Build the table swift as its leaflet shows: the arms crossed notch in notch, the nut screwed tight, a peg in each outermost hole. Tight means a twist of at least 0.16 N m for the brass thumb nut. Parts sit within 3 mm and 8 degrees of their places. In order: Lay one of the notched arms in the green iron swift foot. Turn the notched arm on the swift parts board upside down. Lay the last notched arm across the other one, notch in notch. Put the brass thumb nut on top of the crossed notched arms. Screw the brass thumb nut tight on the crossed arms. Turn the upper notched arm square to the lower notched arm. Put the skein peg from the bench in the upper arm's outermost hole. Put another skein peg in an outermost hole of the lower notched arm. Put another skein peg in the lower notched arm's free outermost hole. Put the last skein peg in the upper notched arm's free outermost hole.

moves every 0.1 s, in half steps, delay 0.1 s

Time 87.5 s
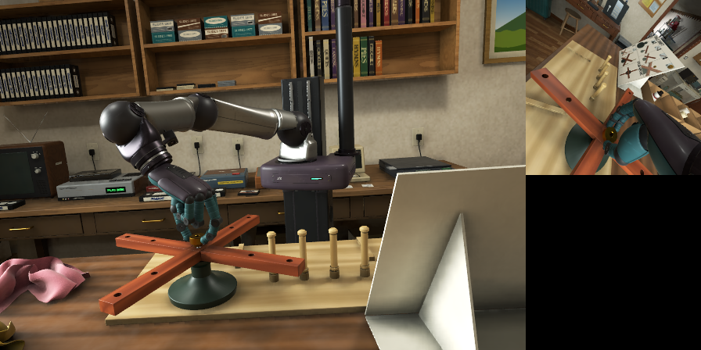C511 R466556408499600501593501463022t514527624i524564625m506565625r491540561l479540555e455500501

R500498502498630500500t503519495i498491498m500491497r500501497l500501498
R498498502498628500500t502518495l500501498e540368553
R498500502498622500500t502516496i499492498m500493498
R498502500498616500500t502513497i499493498m500494498r499501499l500501499
R498502500498610500500t502511497i499494498m500495498
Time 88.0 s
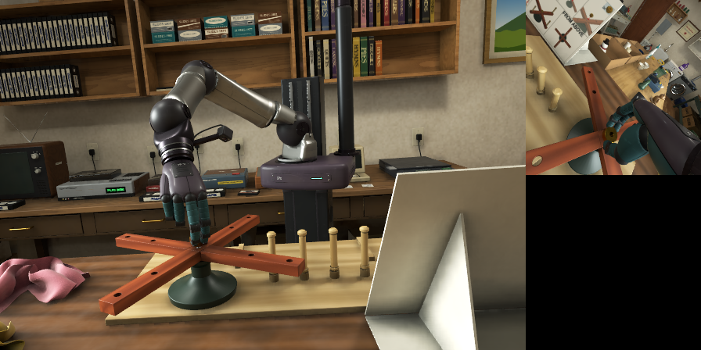C511 R466556408500600502524502403021t515528624i524563626m506565625r491541557l478541551e458475517

R500502500498606500500t502510498i499496499m500496499r499502499
R500500500498604500500t502509498
R502500502500604502500t502511498
R504498503500606502500e653490429
R506498503502614502500t503510498
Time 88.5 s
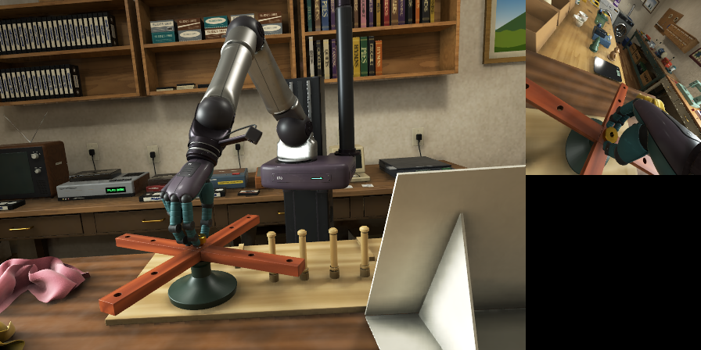C511 R466556407502600500445501416022t514527624i524563625m506565625r490543556l478542551e494454504

R506500503502624502500t503509498
R507500505502630502500t502507498
R507500505502632502500i499496499m500496499e547574418
R507500505504632503500t501506499r500500501l500500501e521592416
R505500505504630501500
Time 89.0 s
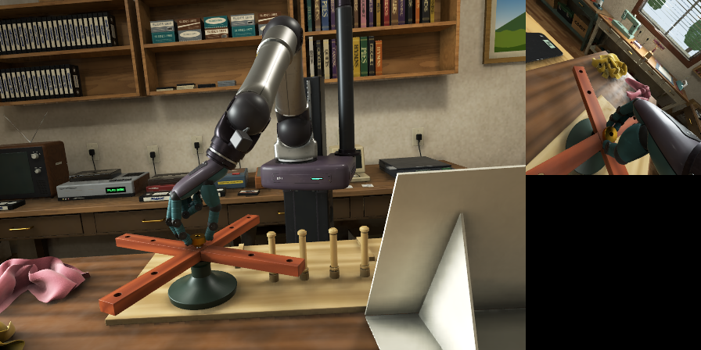C511 R466555407501600498400501494022t516528624i524564626m507566626r490543556l478542551e515461488

R504502503504624499500i499495498m499495498
R502502502502616498500
R502502502502590498500
R501500504500552498500r500500501
Rt501508498i499494499r500499500
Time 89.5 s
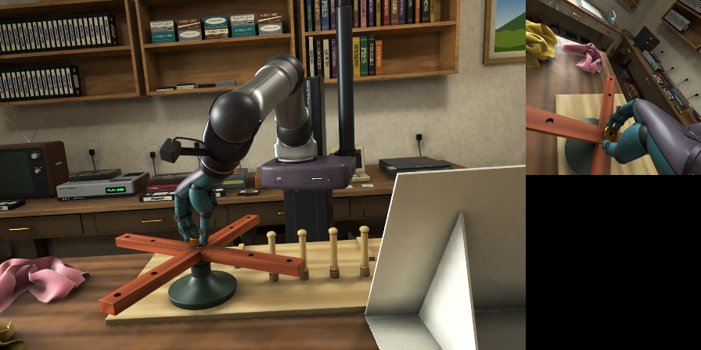C511 R466555407499600500434500575022t516528625i524564625m506565625r490543557l478542552e511486472

Rt501509498m500495498r500500499
Rl501500499
Rt499509498
Rt500504499i499497499m500498499
R502500502500494500500t501500500i500501500m499500500r500500501l500500501
R504500503500472500500t500498500i500502500m500502500
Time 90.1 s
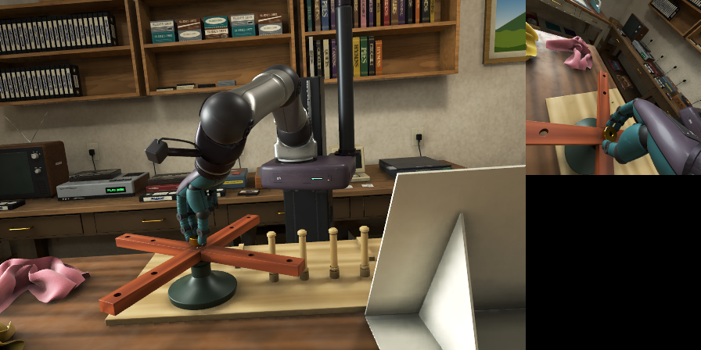C511 R466555407499600500441500581022t516528625i524564626m506565625r490543556l478542551e510490471

R506498503500438500500t500496500i500504500m500504500
R505496505500408500500t499492500i500509500m500508500r500499502l500499501
R505496505500386500500t499494500i499509499m500506500r500498503l500498503e530384566
R503496505500374500500t499497500i500505499r500499503l500500503
R502496502500368500500i500500499r500498504l501499505
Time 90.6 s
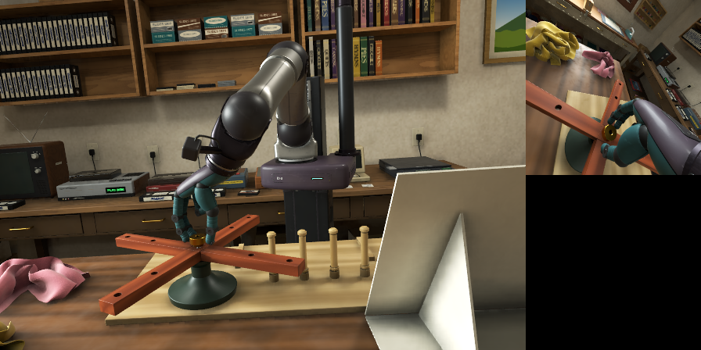C511 R467555408500600500411500546038t516521625i524574626m506573625r490541559l478541553e516474478

R500494502500368500500t499500500i500498500
R498496502500368502500r500499503
R498498502498368502500r500500502l500500502
R498498502498376500500r500500502
R498498502498384500500l500500501e374484569
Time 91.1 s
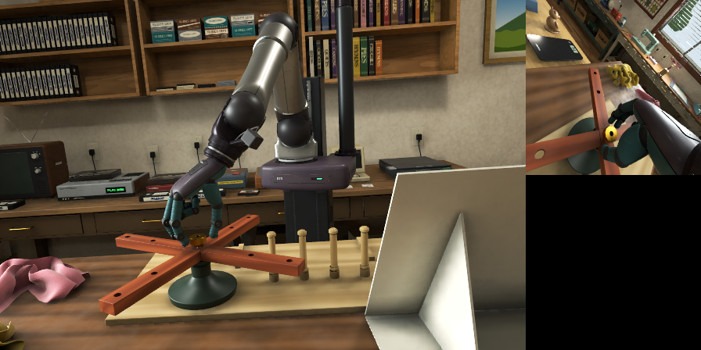C511 R466555407500600501412501452039t515520625i524573625m506573625r490540564l478540558e511456495

R496496501498392502500r500501501
R496494501496394501500r500501501
R496492501496396499500
R497490504496390499500
R499488504496386499500
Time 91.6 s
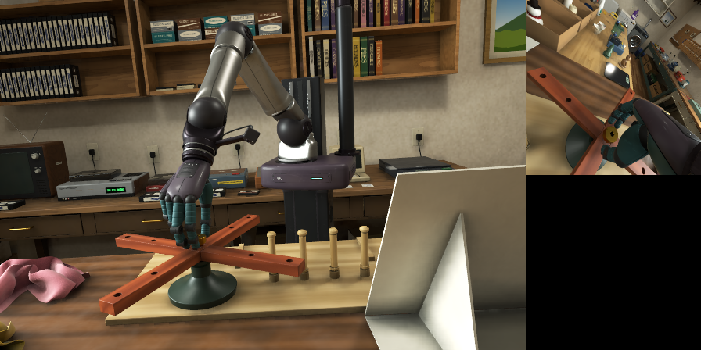C511 R466556408500600502476502403038t515520625i524573625m506573625r490540566l478540559e479458510

R499488504494378499500
R502490502494374497500e400664494
R502496502496370497500
R502500502496368497500
R504502503498374498500
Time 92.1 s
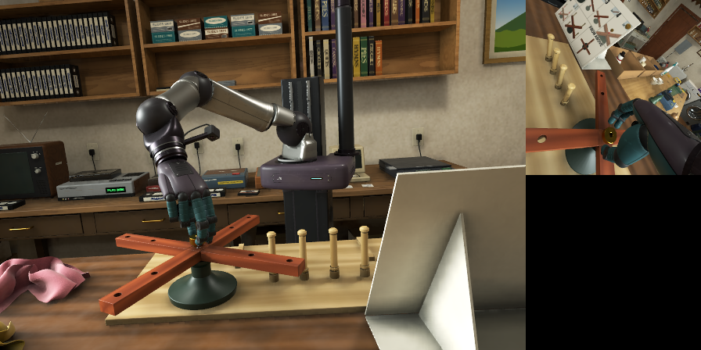C511 R466555408500600501562501421038t515520625i524573625m506573625r490540566l478540559e452489514

R502502500498382500500
R502502498498402500500
R504500501498438500500
hold
Rm501500500
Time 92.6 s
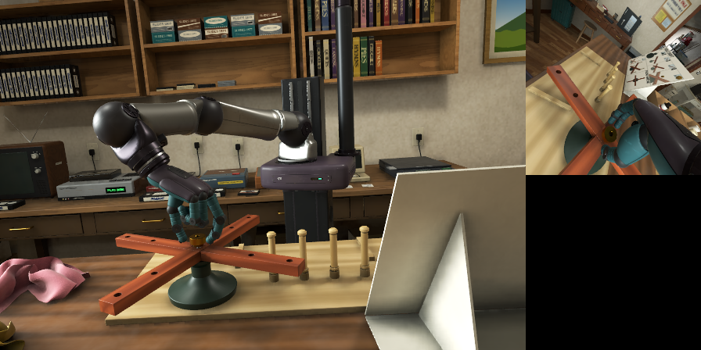C511 R466556407501600500599499489038t515520625i524573625m506573625r490540566l478540559e462505492

R500498502
hold
hold
Rt500506500i500491500m500495500
hold
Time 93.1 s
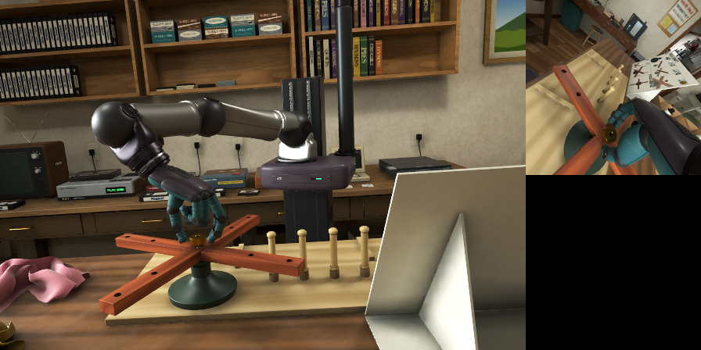C511 R466556408500600500600500493038t515520625i524573625m507573625r490540566l478540559e463505490

Rt500506500i500496500m500495500
Rt500505500i500497500m500495500
Rt500504499m500499500
Rt501515496i499493498m499495498r500500498l501500498
Rt502520493i499490497m499493496r500500497
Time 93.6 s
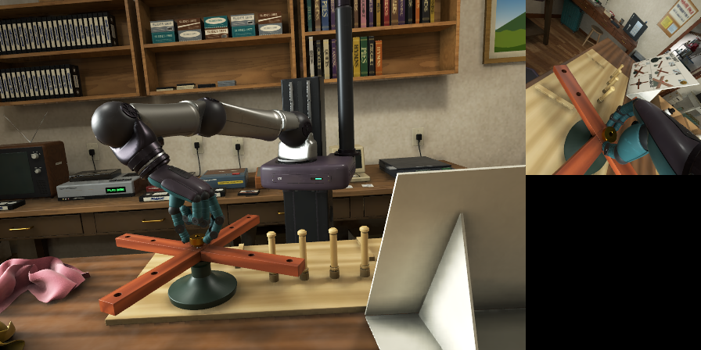C511 R466555408500600500600500493025t515526625i524565625m507566625r490540566l478540559e463505490

Rt501519494i499491497l501500497
R504498503500512500500t501521494i498489497m500492498r500500497
R504496503500546500500t501522493i498488496m500491497r500500497l500500498
R503496505500578500500i498489497l500500498e431466592
R503496505500604500500t501520494i498490498m500493498r500500497l500500498
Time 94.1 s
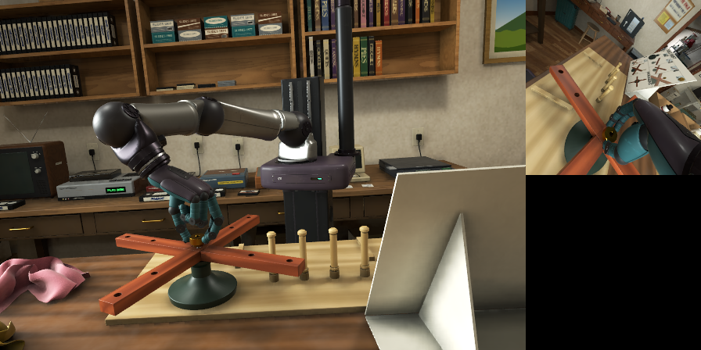C511 R466556408500600500599500484021t515528624i524563625m506564624r490540562l479540556e460503494

R501496504498620500500t502518495i499492498m500494498l500501498
R500498502498628500500t503516495i499493498m500495498r500501497l500501498
R498498502496630499500t503514496i499494498m500496498l500501498
R498500502498626500500t503512497i499495498l500501498
R496500499498620500500t503511497m500496499r500501499
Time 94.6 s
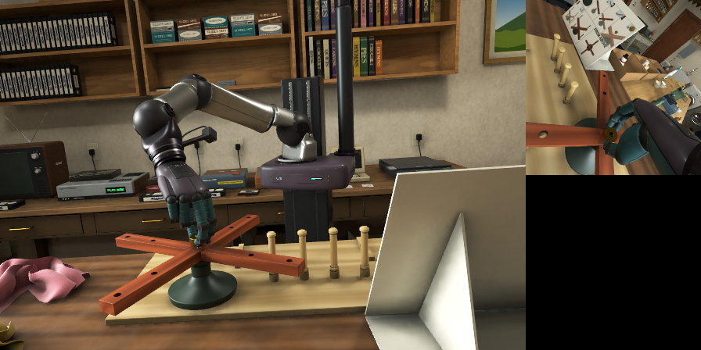C511 R466556408500600501550501413022t514528624i524563625m507565624r490541558l478541553e453485516

R498502500498614500500
R498502500498608500500t503514497i498494499m499495499r499501499
R500500500498604502500t503517495i498493498m499494498r499501499e684416428
R502498500500604502500t504518495i498492498m499493498
R502498502500604502500m500494498r500501499
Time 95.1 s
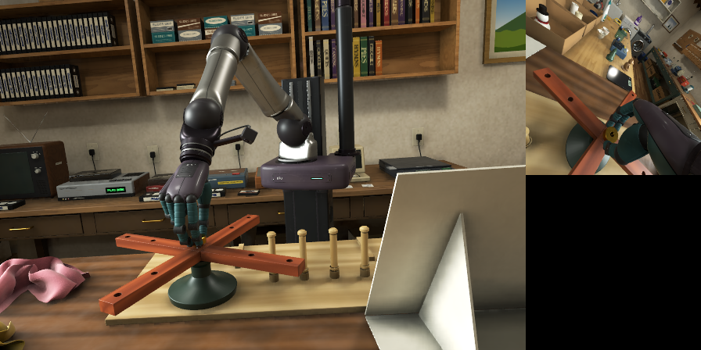C511 R466556407501600501466501406021t514528624i523563625m506565624r490542556l478542551e483457508

R504498503500610502500t503516496
R504498503502618502500
R506498503502626502500
R505500505504630503500t503514496e559566420
R507500505504632503500t502513497i499492498m500494498
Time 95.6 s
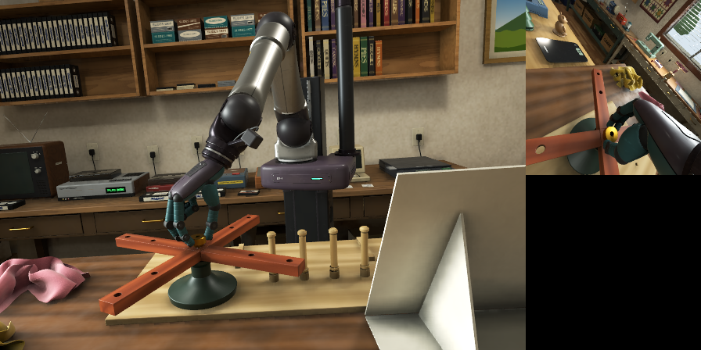C511 R466556407502600499407501464021t515529624i523564625m506566625r490543556l478542551e512457493

R505500505504632501500t502511497i499492498
R505500505504628501500t501511497m500495498
R501500504502620500500t500510497
R501500504502608498500i499492498
R501500504502572498500t500509498i499493498m500496499
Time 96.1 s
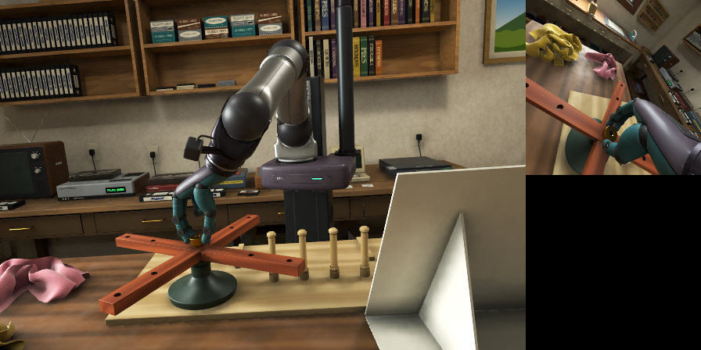C511 R466555407499600499419500558022t516528624i524564626m506566625r490543556l478542551e515478476

Rt501510498
R503500505500510498500
hold
hold
R502500502500496498500t500508498i499495498m500497499
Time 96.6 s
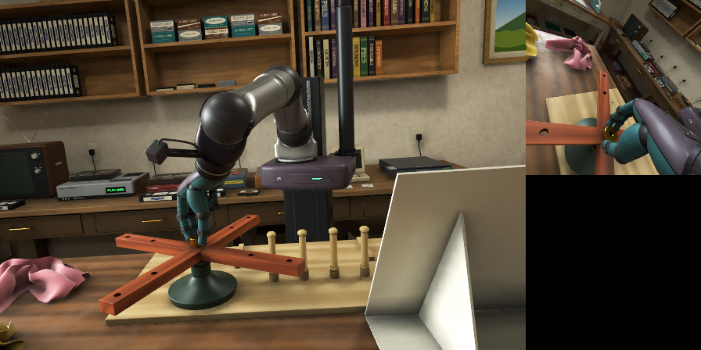C511 R466555407499600500441500581022t516528624i524564626m507565625r490543556l478542551e510490471

R502500502500486498500t500503500i500498500m500499500
R503498505500456500500t500499500i500501500m500501500
R505498505500422500500t500497500i500503500m500503500e536406540
R507496505500396500500t499495500i500505500m500505500
R506496503500380500500t499493499i499509499m500507500r500498504l500499501
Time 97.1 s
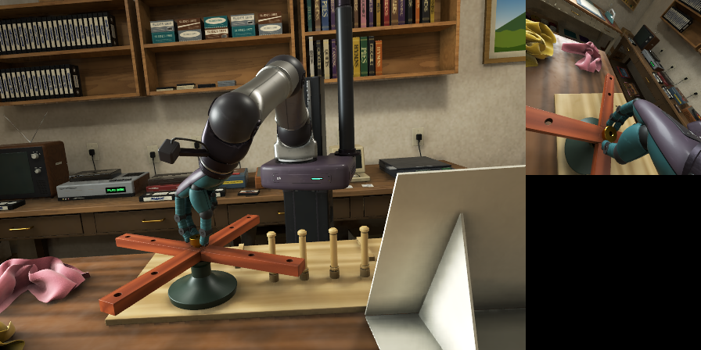C511 R467556408500600500426500567026t517526625i525566626m507567625r490543556l478542551e514482474

R504494501500370502500t499495499m500505500r500499504l501498505
R502494502500366502500t499498500i499503500r500498507l500499504e489404581
R500496502500366502500l500499503
R498496502498368500500r500500504l500500502
R498498500498372500500i500499500r500500502
